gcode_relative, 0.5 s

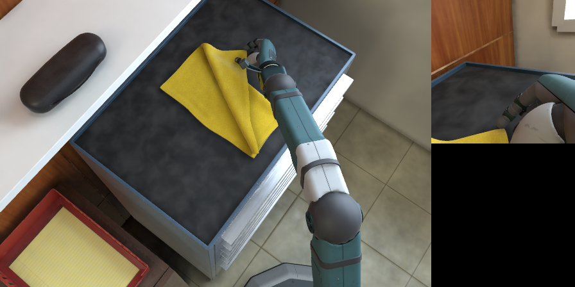R 651 -466 14, 71 6 -70, 10 -99 2, 17, tips 16 25 124, 15 70 125, 6 44 74. Camera 295 120 1081, 22 -28 -93, -80 -61 -1

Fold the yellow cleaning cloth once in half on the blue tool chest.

G91 G1 X-0.2 Y1.5 Z-0.7 A0.0 B0.0 C0.0 S2.8
M100 (thumb) 0.5 6.8 -1.2
M100 (index) 1.1 -7.5 -1.3
M100 (middle) 0.1 0.0 -5.3
